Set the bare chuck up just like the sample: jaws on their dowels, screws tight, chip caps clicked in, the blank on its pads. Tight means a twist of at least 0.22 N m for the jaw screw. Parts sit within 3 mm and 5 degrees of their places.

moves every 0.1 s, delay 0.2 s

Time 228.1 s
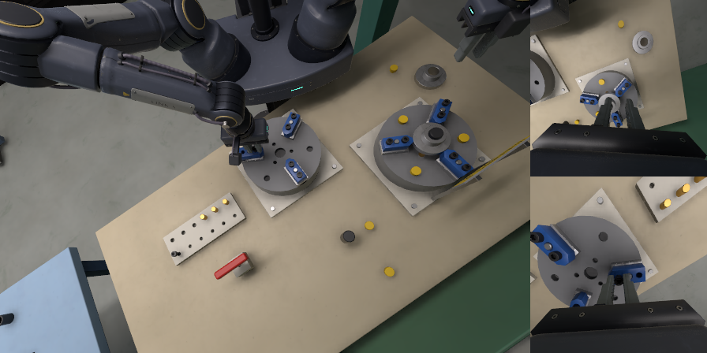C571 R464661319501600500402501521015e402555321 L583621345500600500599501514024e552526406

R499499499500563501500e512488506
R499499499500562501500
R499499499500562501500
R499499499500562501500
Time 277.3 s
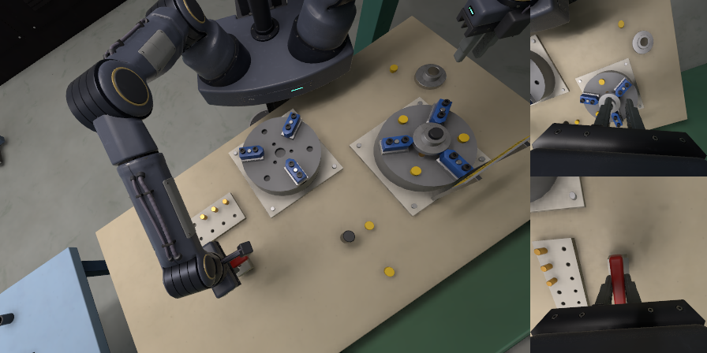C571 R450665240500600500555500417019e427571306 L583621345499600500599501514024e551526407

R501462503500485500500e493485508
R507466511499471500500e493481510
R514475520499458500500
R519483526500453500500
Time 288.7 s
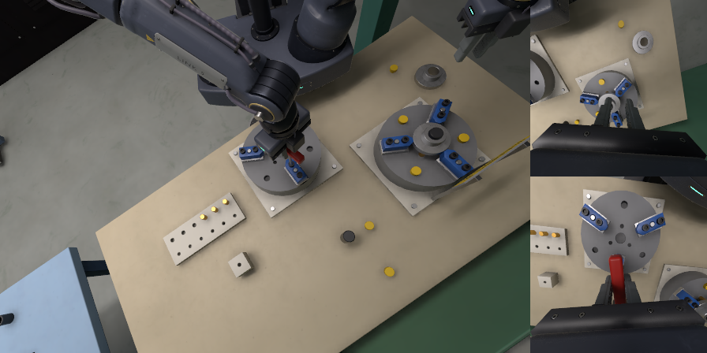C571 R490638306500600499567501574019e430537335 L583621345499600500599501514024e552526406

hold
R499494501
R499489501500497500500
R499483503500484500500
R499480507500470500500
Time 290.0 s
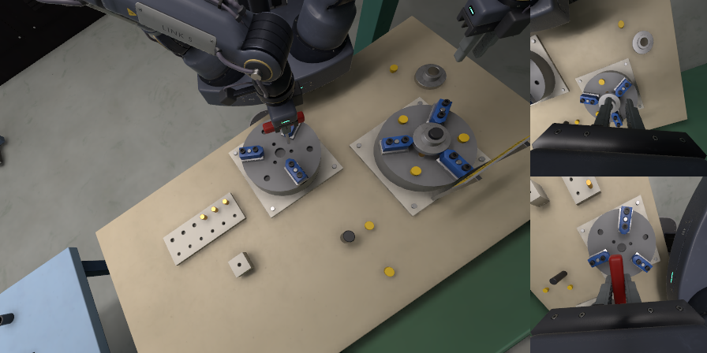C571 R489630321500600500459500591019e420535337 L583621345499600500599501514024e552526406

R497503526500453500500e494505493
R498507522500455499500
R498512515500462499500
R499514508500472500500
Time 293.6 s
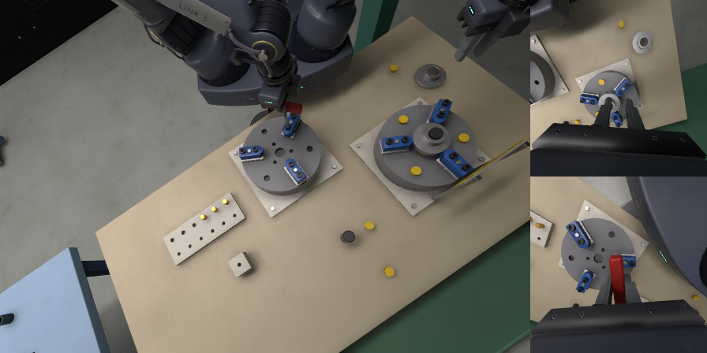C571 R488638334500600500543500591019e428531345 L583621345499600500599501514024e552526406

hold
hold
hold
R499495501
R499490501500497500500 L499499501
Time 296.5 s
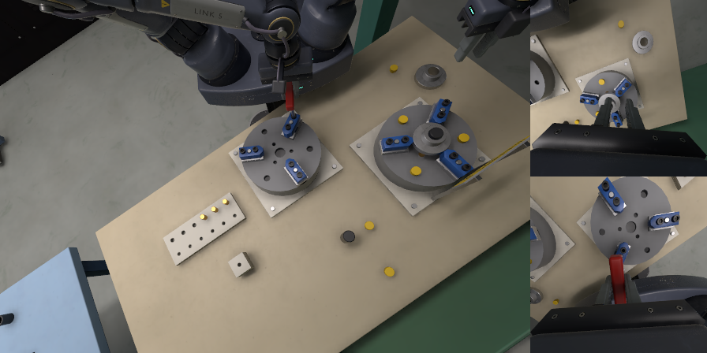C571 R492637343500600500400500501019e425538332 L583621345499600500599501514024e552526406

R499504501501526500500
R499503501501527500500
R499503501500527500500
R499503501500528500500
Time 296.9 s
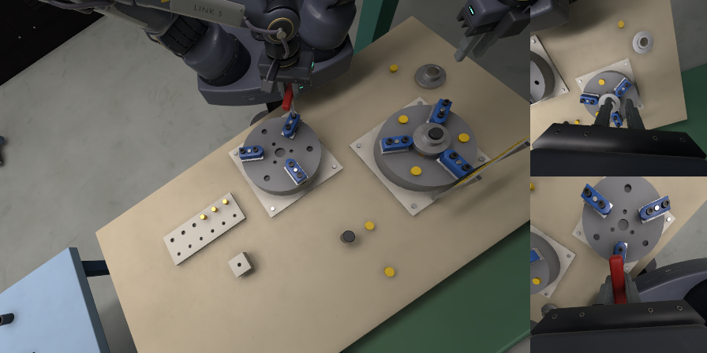C571 R492637343500600500406500534019e426536335 L583621345499600500599501514024e552526406

R499502501500528500500
R499502501500528500500
R499502501500528500500
R499503501500527500500
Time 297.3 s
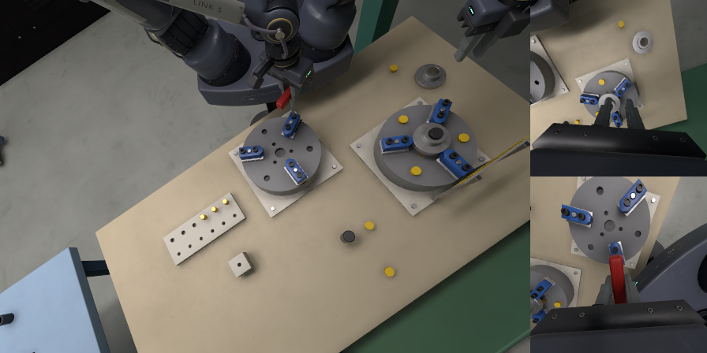C571 R492637343500600499426500568019e428534339 L583621345499600500599501514024e552526406

R499503501500527500500
R499502501501527500500
R499502500501527500500
R499503501500528500500
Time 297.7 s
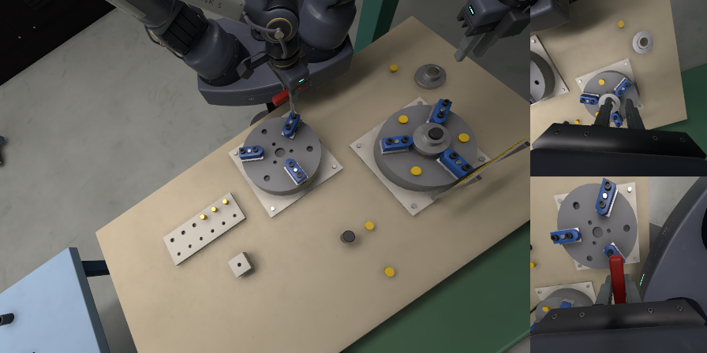C571 R492637343500600499457501590019e429532342 L583621345499600500599501514024e552526406

R499503501500528500500
R499502501500528500500
R499502501500527500500
R499503501500527500500
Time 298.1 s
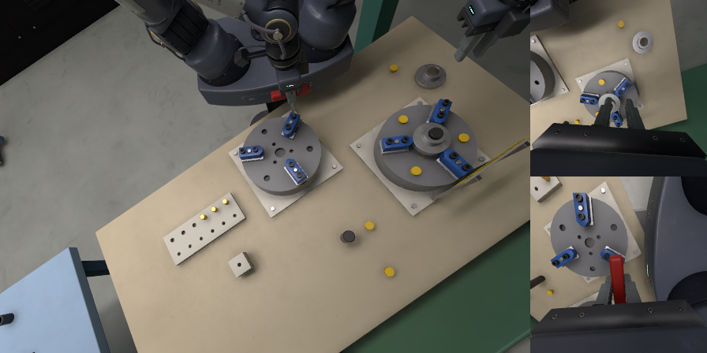C571 R492637343500600500495500600019e430531345 L583621345499600500599501514024e552526406

R499503501500527500500
R499503500501528500500
R499503500501528500500
R498502501500528500500
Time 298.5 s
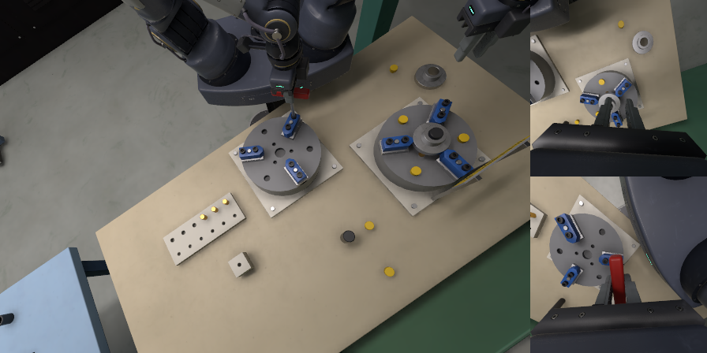C571 R492637343499600499529501596019e432530348 L583621345499600500599501514024e552526406

R498502501499528500500
R499503501500527500500
R499503501500528500500
R499502501500528500500
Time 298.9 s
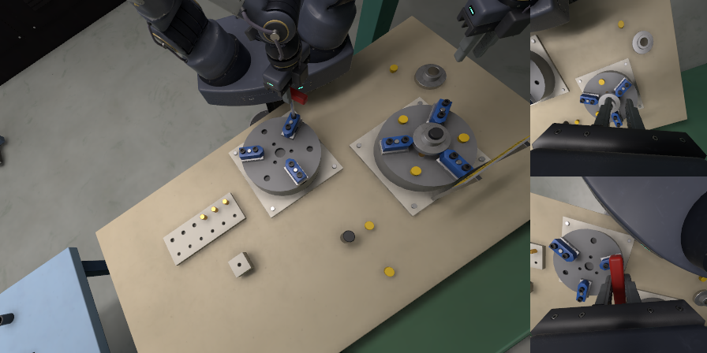C571 R492637343500600500567500574019e433528351 L583621345499600500599501514024e552526406

R499500501500528500500
R499501501500527500500
R499499501500500500500
hold
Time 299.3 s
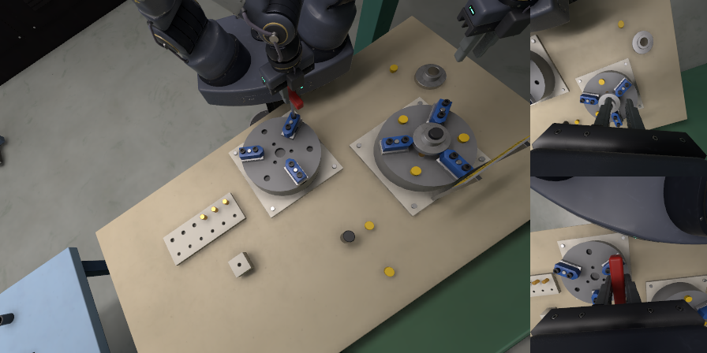C571 R492638343499600500590501544019e435527354 L583621345500600500599501514024e552526406

hold
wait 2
R499499501
R499495501
R498489500500498500500
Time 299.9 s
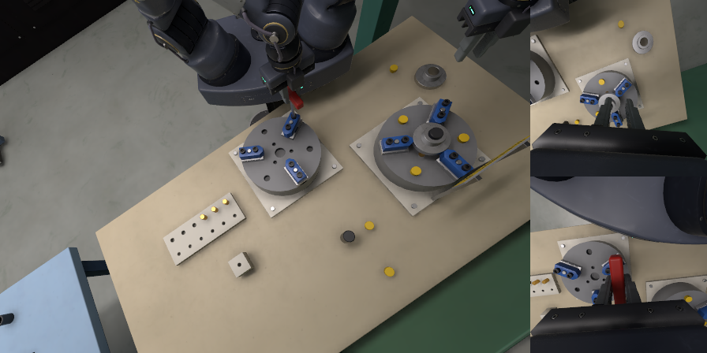C571 R492638343499600500585501552019e435528353 L583621345499600500599501514024e552526406

R496483498500486500500
R492480496500473499500
R485484489500462499500
R477491482500456500500
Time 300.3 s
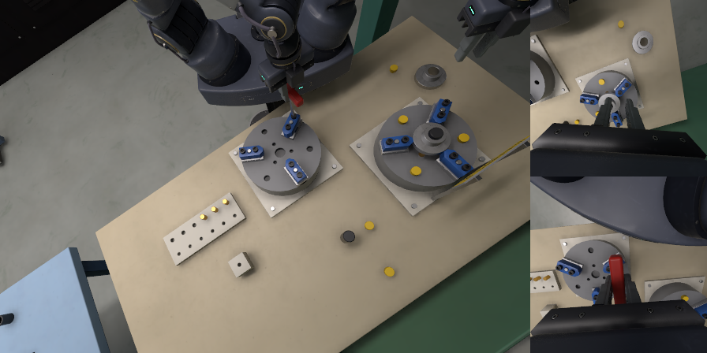C571 R492633342499600500578501563019e429527354 L583621345499600500599501514024e552526406

R474497479500454500500
R473499479500453500500
R473499479500452500500
R473499479499452499500
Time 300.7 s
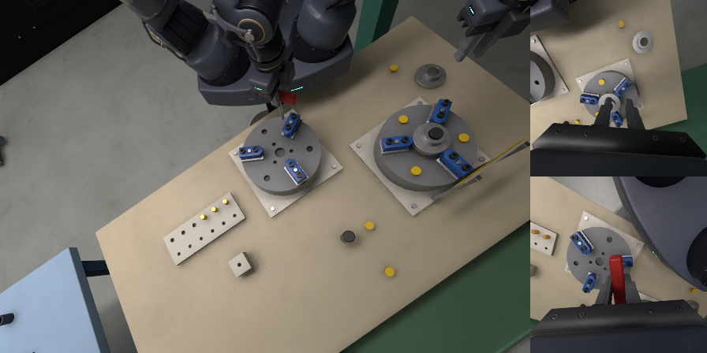C571 R483630335500600500526500596019e419528352 L583621345499600500599501514024e552526406

R473499479499452499500
R473500479499452500500
R475503480500453500500
R478507482500456500500
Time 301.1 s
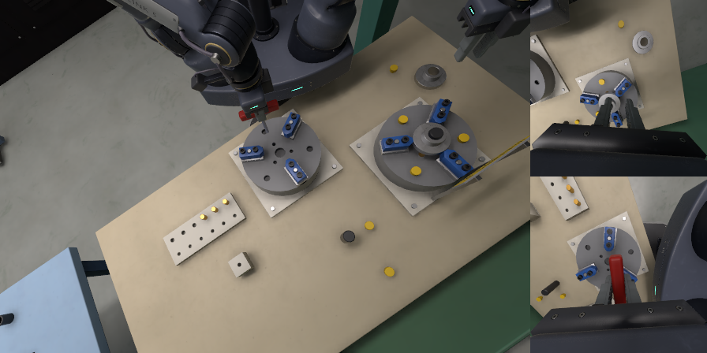C571 R472630326500600500459500591019e410529352 L583621345499600500599501514024e552526406

R485512488500463500500
R494514496499475500500
R498509500499487500500
R499503501
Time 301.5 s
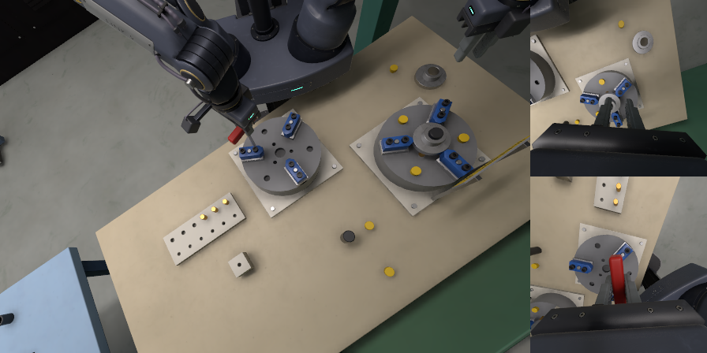C571 R464633319500600501418499558019e407531350 L583621345499600500599501514024e552526406

hold
hold
hold
R500502501
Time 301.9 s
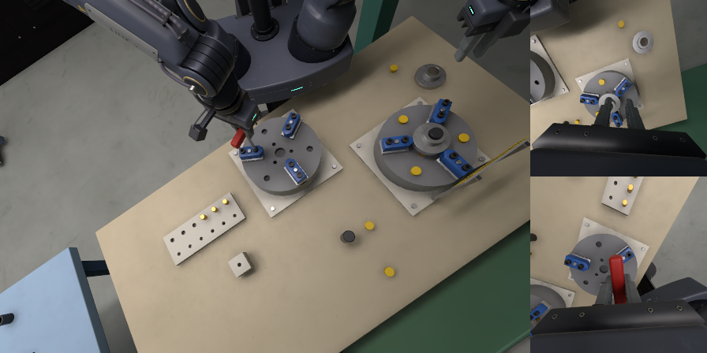C571 R464635319500600500412500548019e407532348 L583621345499600500599501514024e552526406

R500504501
R500506501
R500507501500502500500
R500506501500511500500
R499505501500521499500
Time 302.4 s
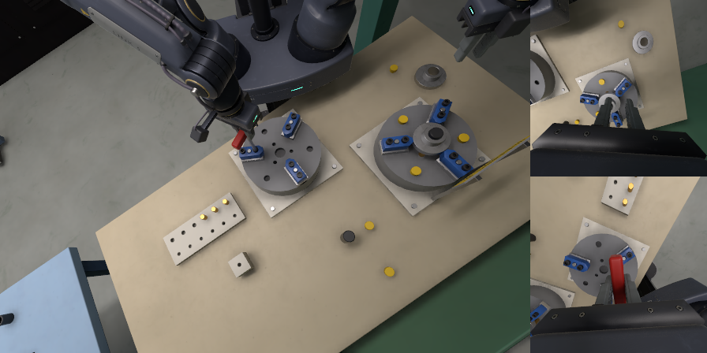C571 R464637319499600500412499548019e408532346 L583621345500600500599501514024e552526406

R499504501500526499500
R499503501500527500500
R499503501500527500500
R499502501500528500500
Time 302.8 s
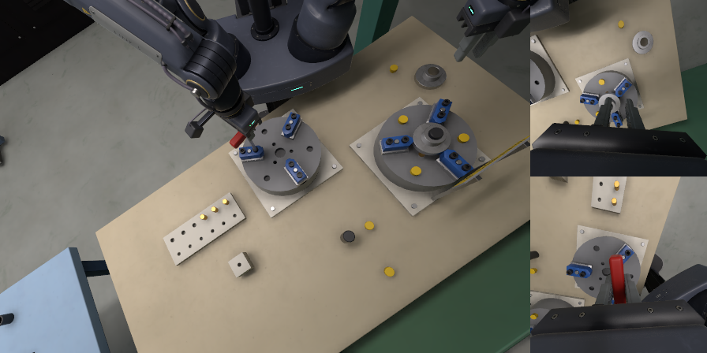C571 R464637319500600500430500571019e409531348 L583621345499600500599501514024e552526406

R499502501500527500500
R499502501500527500500
R500503501500527500500
R500503501500528500500
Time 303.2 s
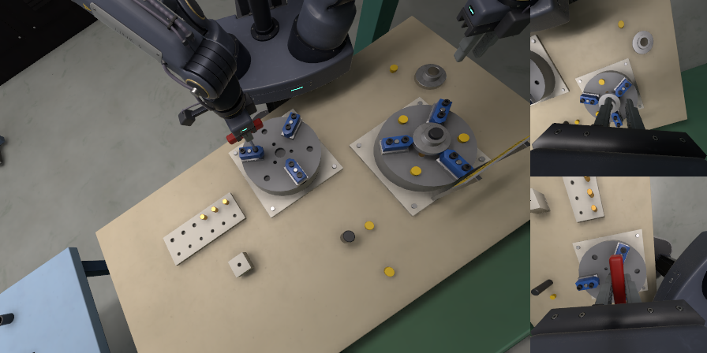C571 R464637319500600500462500593019e410530349 L583621345500600500599501514024e552526406

R499503501501528500500
R499502501501528499500
R499502501500527499500
R500503501500527500500
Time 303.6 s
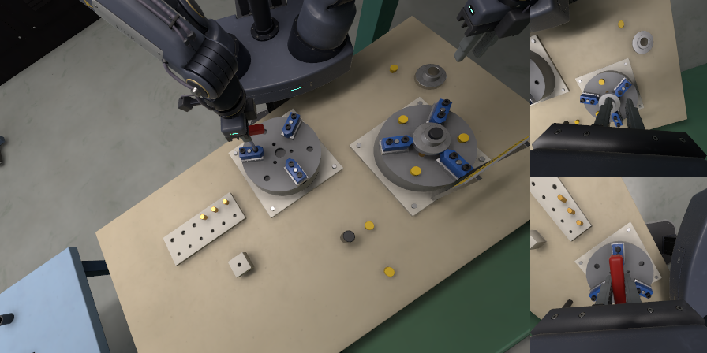C571 R464637319499600500501500600019e412530350 L583621345500600500599501514024e552526406

R500503501500527500500
R500502500500528500500
R499502501500528499500
R499503501500528499500
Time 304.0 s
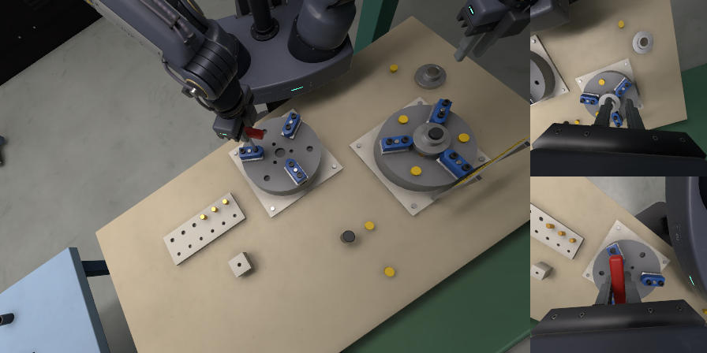C571 R464637319499600500538500592019e414529351 L583621345500600500599501514024e552526406

R499503501500528500500
R500502501500528500500
R500499501500527500500
R499500501500527500500
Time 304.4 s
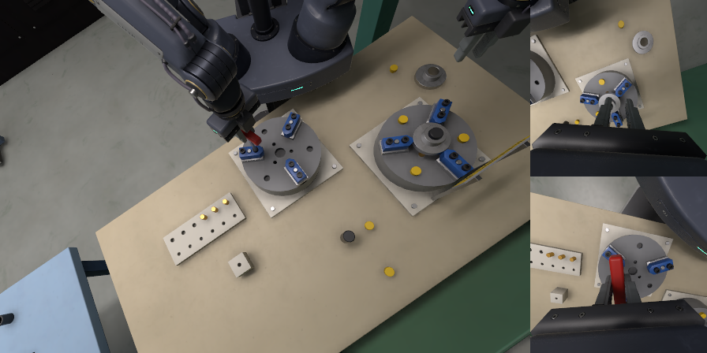C571 R464638319500600500571500570019e415528352 L583621345499600500599501514024e552526406

R499502500500528499500
R499499501500497500500
hold
hold
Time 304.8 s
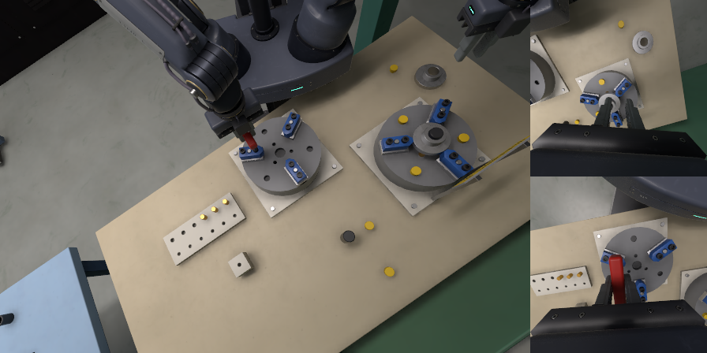C571 R464638319500600500591500542019e416528353 L583621345500600500599501514024e552526406

hold
hold
R499495501
R499490501500497500500
R499486501500482500500
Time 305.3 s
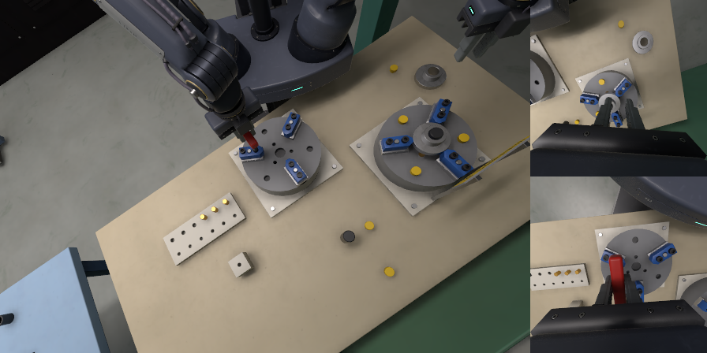C571 R464638319500600500584500554019e416528353 L583621345499600500599501514024e552526406

R497487501500465500500
R494490501500456500500
R491492501499454499500
R489495501500453499500
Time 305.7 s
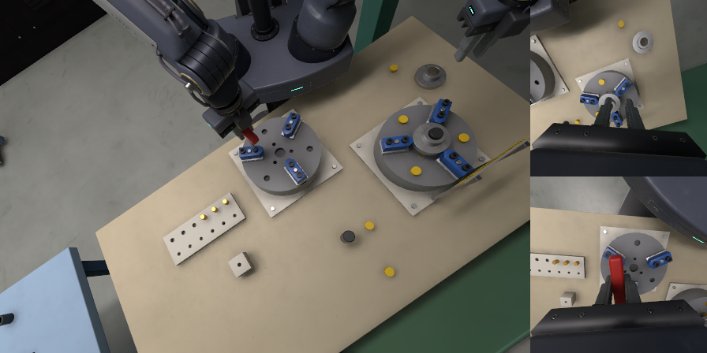C571 R464633319499600500561500579019e412528355 L583621345499600500599501514024e552526406

R488497501500453500500
R488499501500453500500
R488500501499454500500
R489502500499453500500
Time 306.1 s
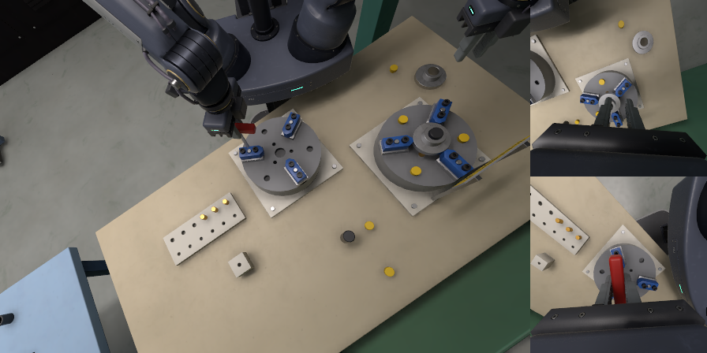C571 R459631319500600500498500600019e407528357 L583621345499600500599501514024e552526406

R491504500500454500500
R493508501500457500500
R496510501500464500500
R498507501500477499500
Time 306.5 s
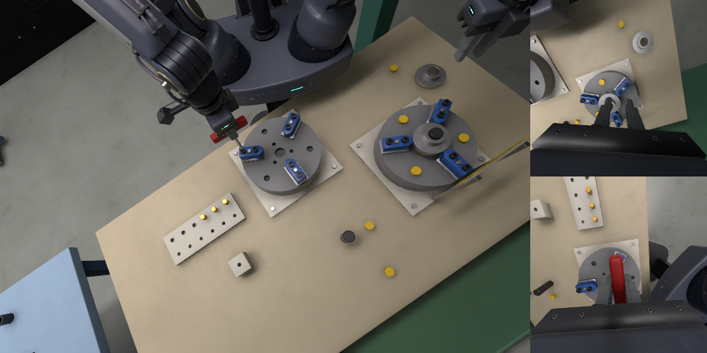C571 R455633318500600500437500578019e404529357 L583621345499600500599501514024e552526406

hold
hold
hold
R500500501
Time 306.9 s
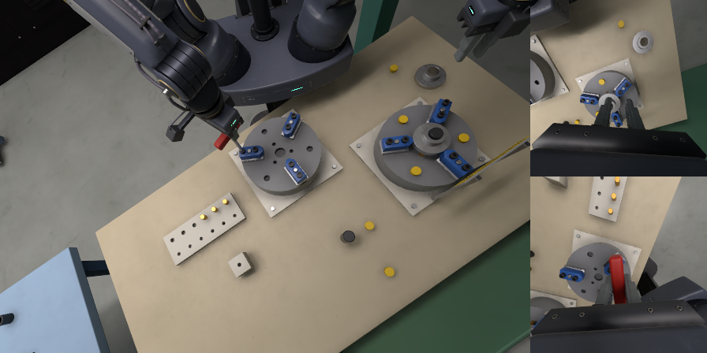C571 R455635318500600500419500558019e404530355 L583621345499600500599501514024e552526406

R499503501
R499505501
R499507501
R499507501500506500500
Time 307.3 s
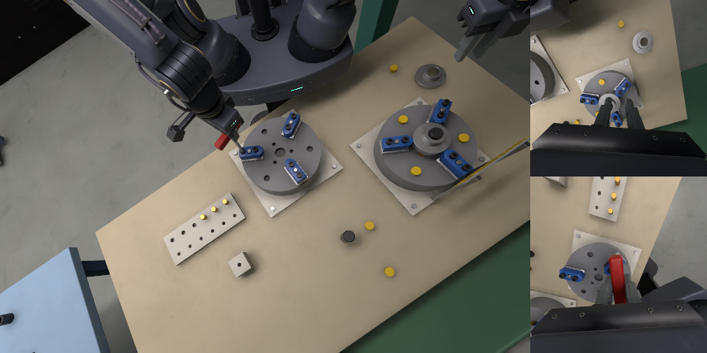C571 R455637318501600500419500558019e404530355 L583621345500600500599501514024e552526406

R499506502500516500500
R499505502500524500500
R499504502500527500500
R499503501501528500500
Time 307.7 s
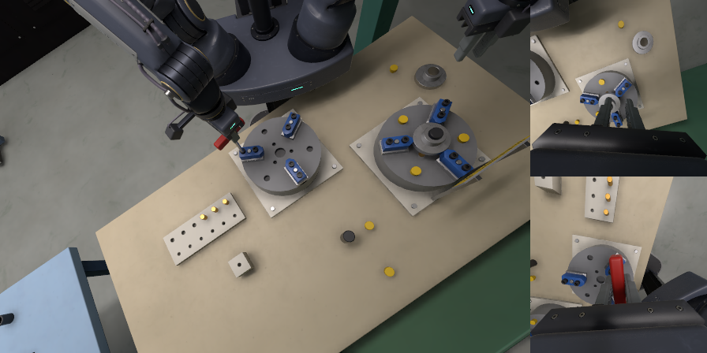C571 R455637318500600499431501573019e405529355 L583621345499600500599501514024e552526406

R499503501501528500500
R499502502501528500500
R499502502500527500500
R500503502501528500500
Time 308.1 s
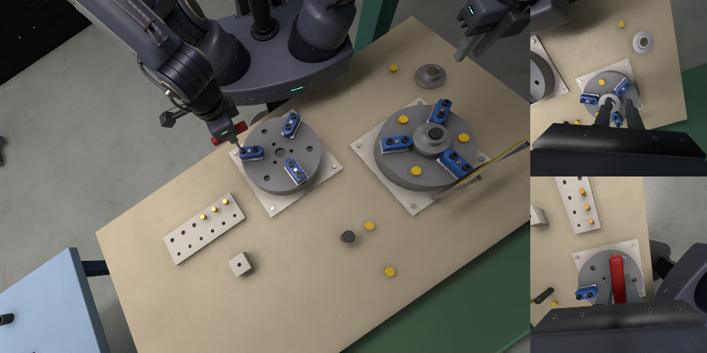C571 R455637318500600499464501593019e406529356 L583621345499600500599501514024e552526406

R500503502501528500500
R500503502501527500500
R499502502501528500500
R499502502501528500500
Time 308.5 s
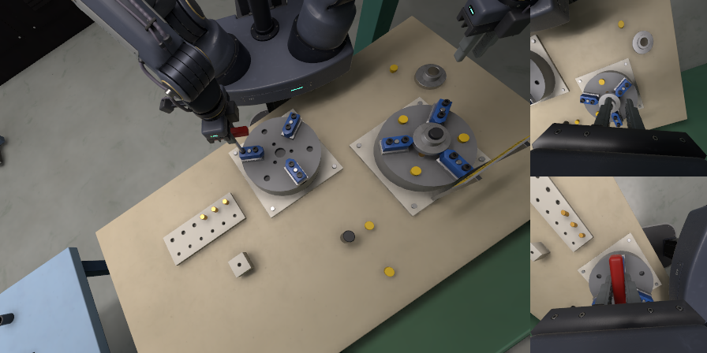C571 R455637318500600499502501600019e407528356 L583621345500600500599500514024e552526406

R500503502501528500500
R500503502501527500500
R500503502500528500500
R499503502500528499500
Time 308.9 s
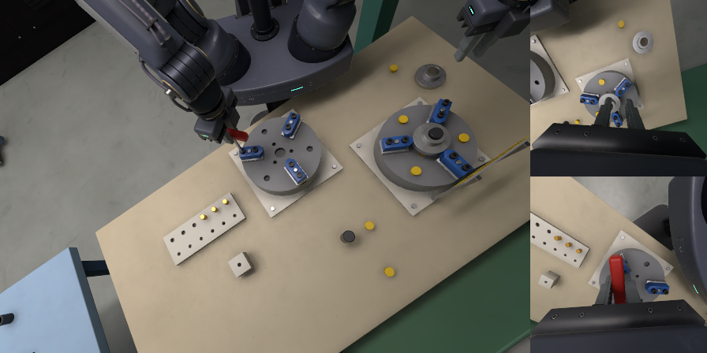C571 R455637318499600499541501591019e409528356 L583621345500600500599501514024e552526406

R499502502501528499500
R499502501501528499500
R500502501501527500500
R500502502500528500500
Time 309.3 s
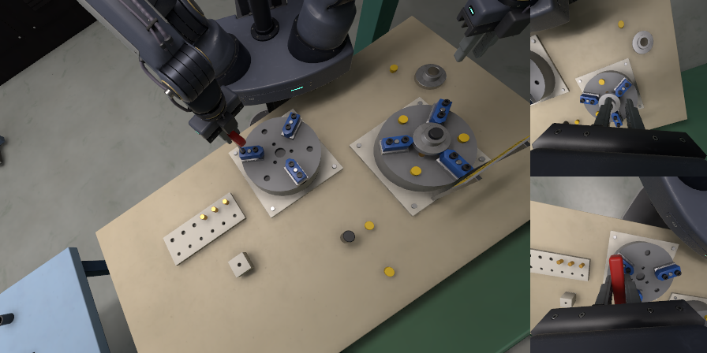C571 R455637318500600499569500572019e409528357 L583621345499600500599501514024e552526406

R500503502500528500500
R500503502501527500500
R500501501501527500500
R500500502501527500500
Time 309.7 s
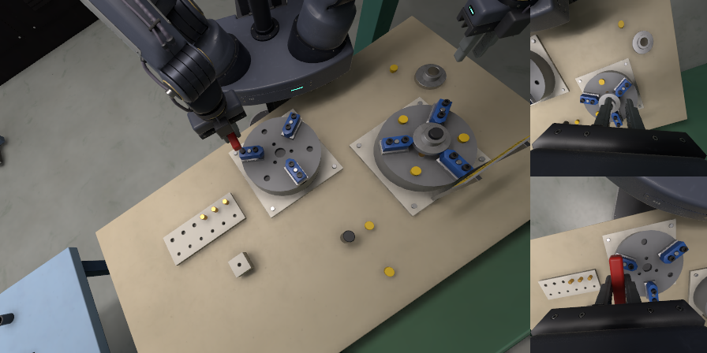C571 R455638318499600499593501536019e412527357 L583621345500600500599501514024e552526406

R500501502501528499500
R499499501500500500500
hold
hold
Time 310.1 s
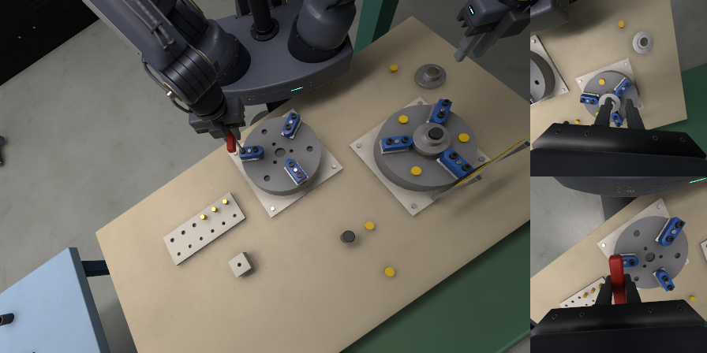C571 R455638318499600500600501507019e413527357 L583621345500600500599500514024e552526406

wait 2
R500499501
R500495501
R500489501
R499481498500503500500
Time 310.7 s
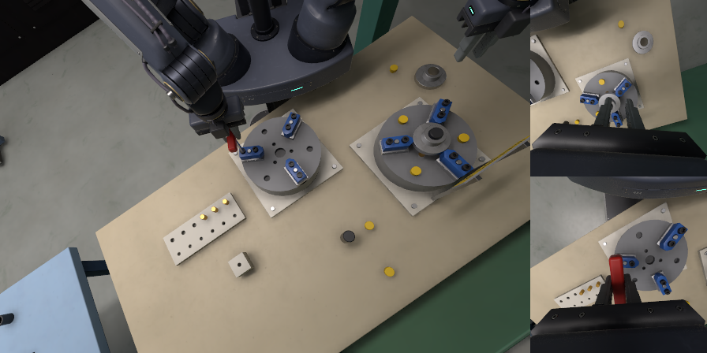C571 R455638318499600500598501518019e412527358 L583621345499600500599501514024e552526406

R499477492500507500500
R498486477500513499500
R497499461500517500500
R497509452500519500500
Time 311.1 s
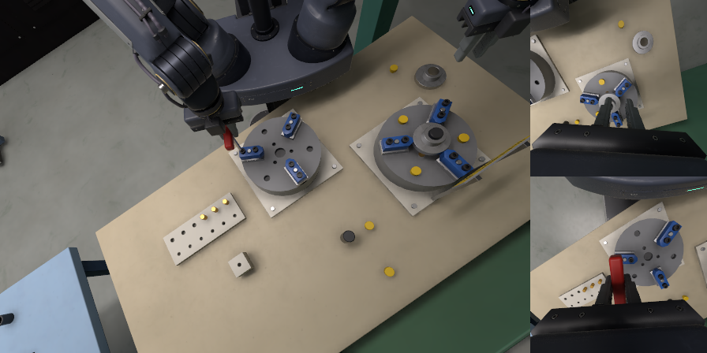C571 R455632317499600500599501513019e410526361 L583621345499600500599501514024e552526406

R497511451499519500500
R496511450499519500500
R497510452499519499500
R497510453499519499500
